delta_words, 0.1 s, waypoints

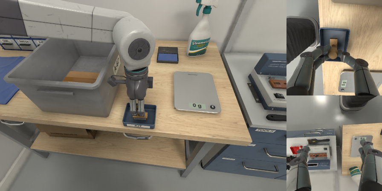R 405 157 213, 0 100 0, -99 0 13, 126, tips 0 -75 146, 12 74 147, -12 74 147. L -25 390 284, 0 100 0, 13 0 99, 12, tips 0 15 145, 12 -15 146, -12 -14 146. Camera 454, -3 76 65, 100 4 0

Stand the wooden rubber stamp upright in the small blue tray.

R right 0 tipaway 0 L down 2 tipaway 0 close 11t500492497i500507498m500506498
